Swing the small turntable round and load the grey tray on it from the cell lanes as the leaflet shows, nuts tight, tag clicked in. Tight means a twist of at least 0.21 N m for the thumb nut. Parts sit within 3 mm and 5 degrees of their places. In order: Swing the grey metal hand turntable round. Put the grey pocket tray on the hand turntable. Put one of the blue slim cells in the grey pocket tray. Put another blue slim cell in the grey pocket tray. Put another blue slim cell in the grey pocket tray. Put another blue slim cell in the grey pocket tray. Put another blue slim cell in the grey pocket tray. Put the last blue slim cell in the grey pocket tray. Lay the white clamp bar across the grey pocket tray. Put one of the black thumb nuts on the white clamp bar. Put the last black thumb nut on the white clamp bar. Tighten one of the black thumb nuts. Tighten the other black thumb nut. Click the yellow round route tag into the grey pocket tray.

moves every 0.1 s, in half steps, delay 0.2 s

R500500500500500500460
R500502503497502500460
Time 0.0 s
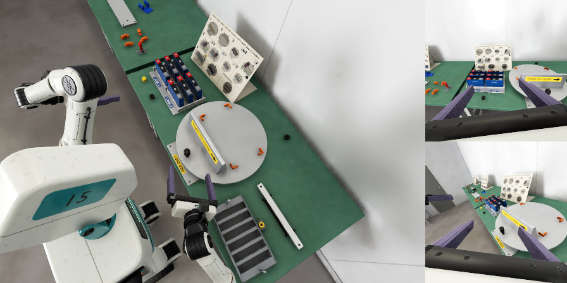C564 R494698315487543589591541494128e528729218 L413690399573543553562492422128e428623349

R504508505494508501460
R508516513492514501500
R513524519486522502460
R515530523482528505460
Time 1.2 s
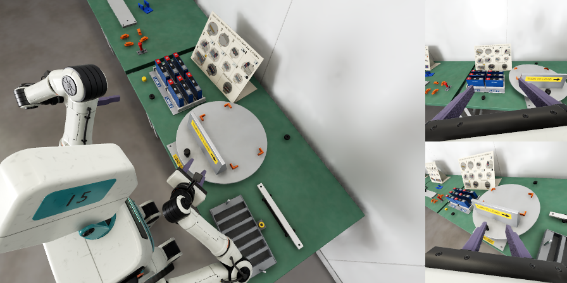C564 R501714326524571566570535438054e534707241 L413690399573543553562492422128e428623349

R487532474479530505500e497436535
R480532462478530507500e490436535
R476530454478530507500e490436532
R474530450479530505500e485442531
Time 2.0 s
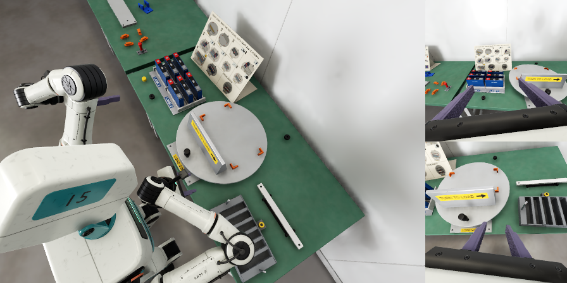C564 R493727309541588525531513406054e530680256 L413690399573543553562492422128e427623349

R477522459484524506500e481460516
R482516470488518504500e486474512
R488510482492510501500e490478507
R494506491496504502500e494486501
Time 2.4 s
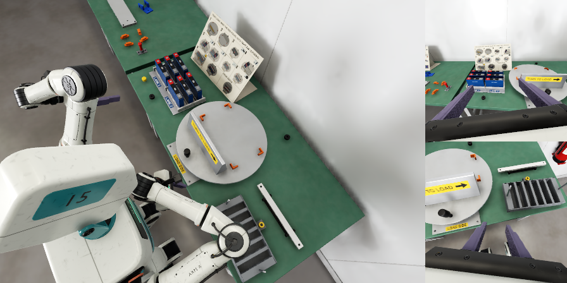C564 R488732301541591507513502401054e526671260 L413690399573543553562492422128e428623349

R498502496499502502500
hold
hold
hold
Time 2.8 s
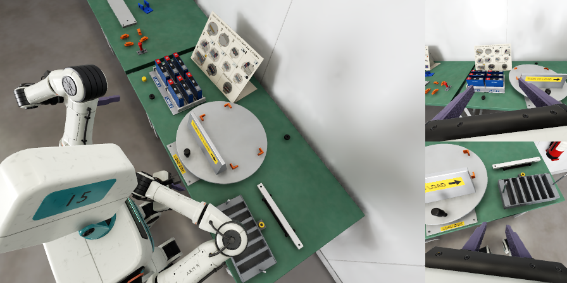C564 R487733299541591505511500401054e526670260 L413690399573543553562492422128e428623349

B499500504
B497500514
B495500528
L497500500 B492500542
R499500502 L497500500 B490499553
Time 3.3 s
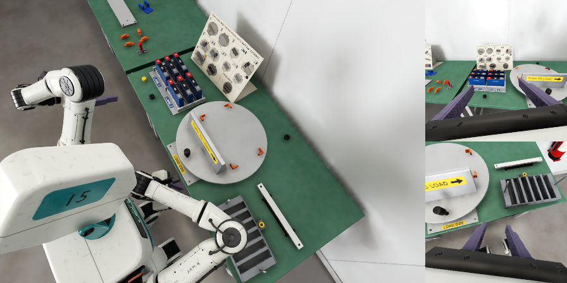C564 R485733301540591506515500401054e525670264 L407690398570544556565492425128e423623349

L496500499 B488499562
R499500502 B487499568
B487499572
B487499573
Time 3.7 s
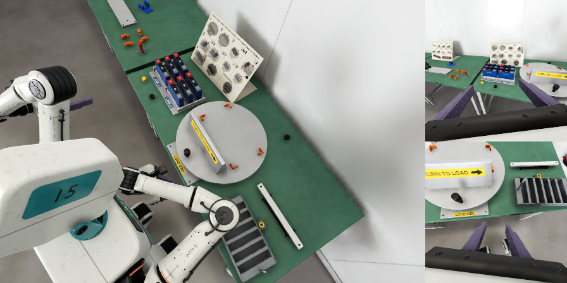C564 R472733310539591513532500405054e518670280 L378690390559543568578492438128e403623345

B487499571
B487500566
B489500559
B491500549
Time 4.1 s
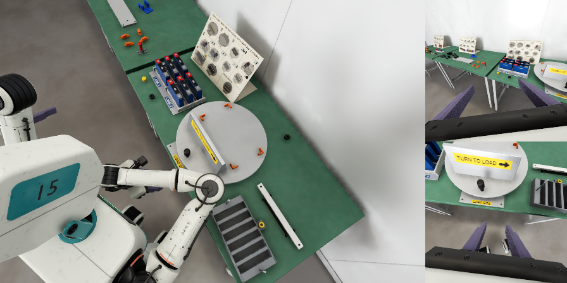C564 R456733316535591521552500415054e508670297 L347690374543543579589492456128e380623336

B493499536
R501500498 B496499522
L503500502 B499500510
R503500500 L505500503 B505501509
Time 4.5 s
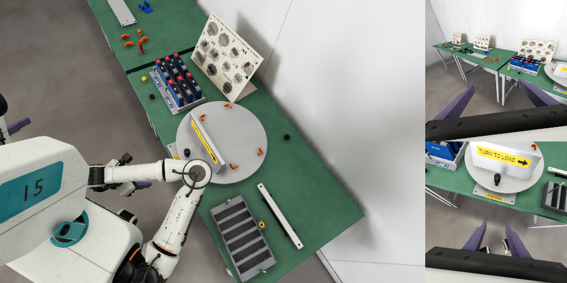C564 R447733318532591525562500421054e500670305 L331690363534543584594492466128e370623329

B513501519
R500500503 L499502502 B523500534
L497502500 B532501548
B539502558
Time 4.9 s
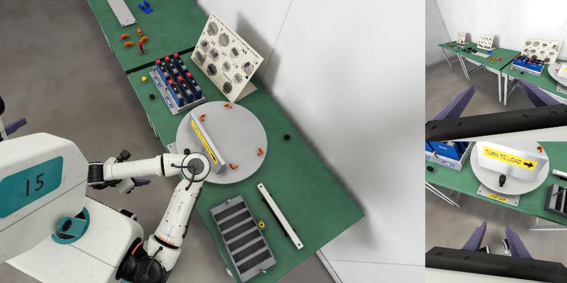C564 R445733325531591527566500425054e499670315 L327690363529543585596492472128e368623331

B543503566
R497502500 B546503571
B548503573
B548503572
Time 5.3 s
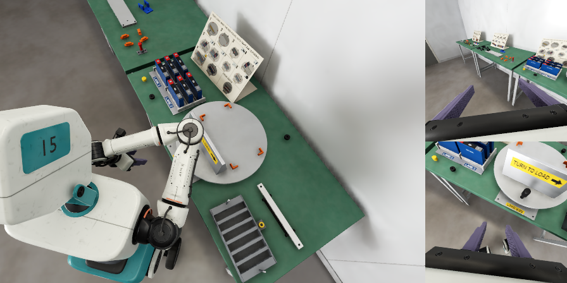C564 R436733348525591533579500439054e491670348 L313690362512543589599492491128e358623339

B545503568
L498500499 B540503561
B533502551
R501498498 B526501539
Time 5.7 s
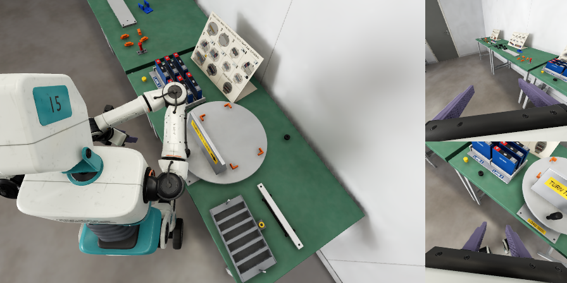C564 R422733370518591537590500457054e475670382 L298690359493544590599492512128e348623345

L503500500 B517500526
B508500512
L502498501 B501500499
B500500488
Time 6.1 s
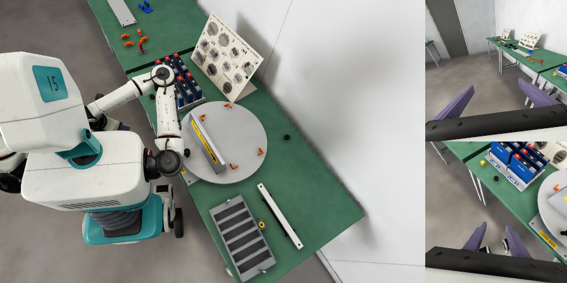C564 R414733378514591538594500465054e467670395 L292690357485544589598492520128e343623347

R502500501 B502500479
B504500470
L500502503 B504500462
R501500498 B505500453
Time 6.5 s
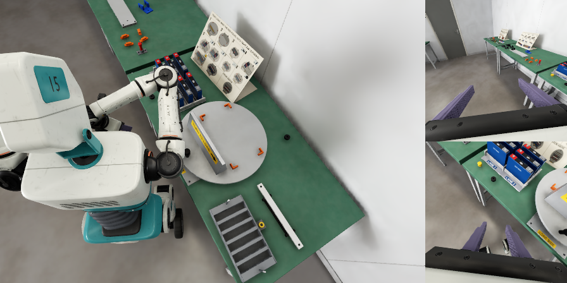C564 R419733379516591538591500459054e473670392 L296690365491544590599492514128e346623352

B506499446
R502500501 B506499439
L502498501 B507500434
B507500429
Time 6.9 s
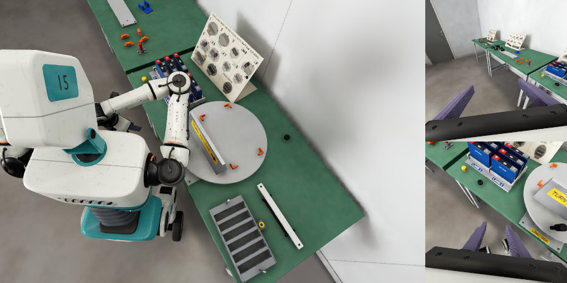C564 R432733380522591534584500445054e487670384 L308690386505544590600492498128e356623366

B507500425
L502500501 B508499421
R501500498 B508499419
B508499419
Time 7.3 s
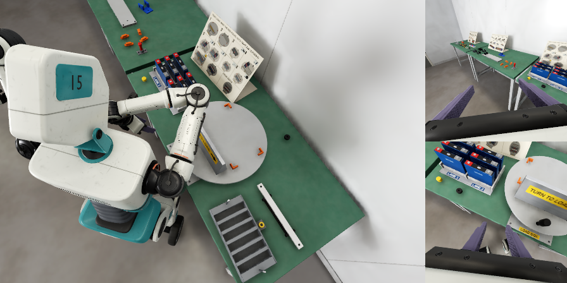C564 R449733378529591529569500428054e504670370 L330690412525544586597492476128e372623381

B508500420
B508500422
B507499424
B507499428
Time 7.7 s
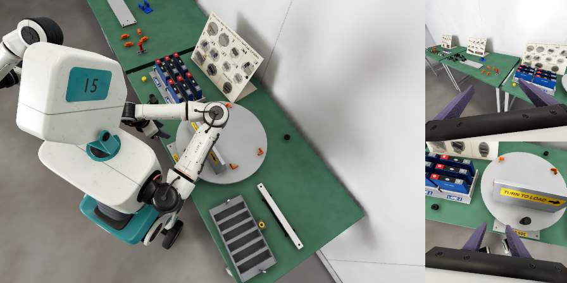C564 R467733372535591520550500413054e518670351 L360690434546544578588492453128e393623394

B507500432
B506500438
B505500445
L498500499 B505500452
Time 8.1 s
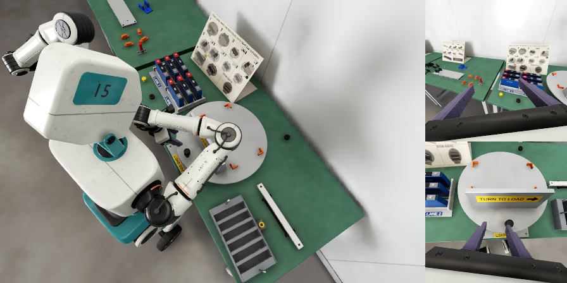C564 R481733363539591513530500405054e527670331 L389690446561544566576492436128e413623400

B504500460
R499500502 L497500500 B503499468
B502500477
B502500487
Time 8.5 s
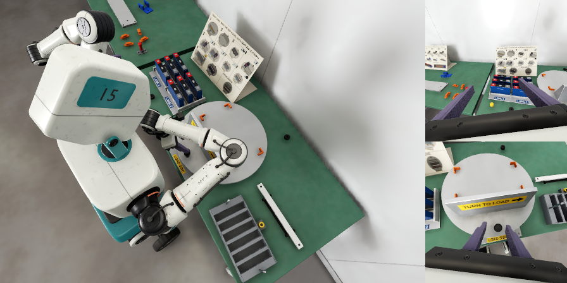C564 R488733356540591508518500402054e530670319 L407690450569544558567492427128e426623401

R499500502 L497502500
hold
hold
R500500500
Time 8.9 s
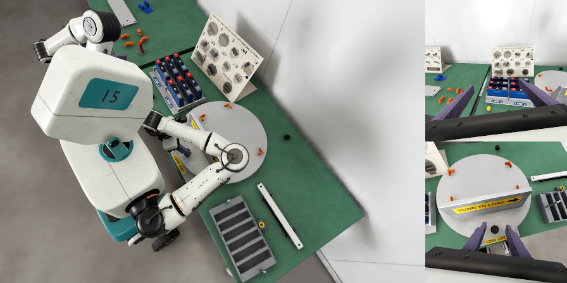C564 R490733355540591507516500401054e530670317 L411690450570544557566492425128e427623402

hold
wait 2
R496512502e497490500
R495524504e494480501
R495524504500498500500e490480503
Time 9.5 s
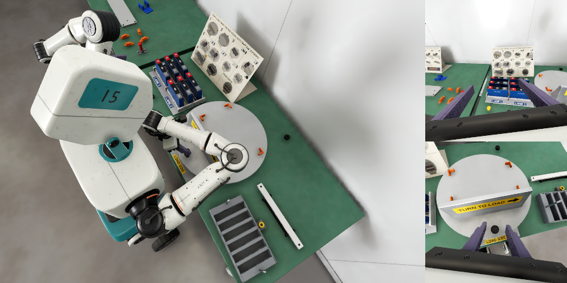C564 R489733355540591507516500401054e530669318 L411690450570543557566492425128e427623402

R495518504e493486503
Re497492500
R500502500
hold
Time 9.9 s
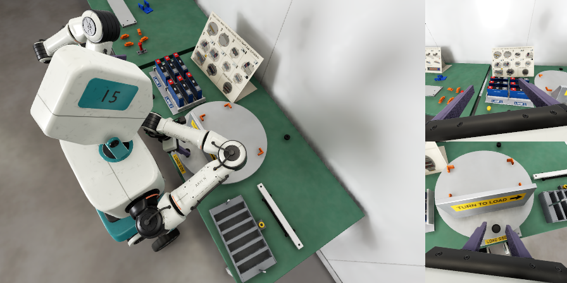C564 R488738356540591507517500401054e528666318 L411690450570543557566492425128e427623402

hold
hold
R503516500e500492497
R504534498e496486499
